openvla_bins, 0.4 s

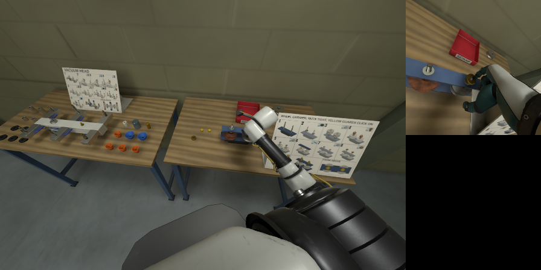R 272 -17 745, 0 64 77, 45 -69 57, 44, tips 15 9 124, 16 92 125, 7 43 74, -10 40 66, -21 39 60. Base. Head -22 50. Camera 692, 0 -64 -77

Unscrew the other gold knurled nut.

122 123 132 128 128 128 104 128 128 128 128 124 127 128 128 128 128 128 128 128 128 128 128 128 128 128 128
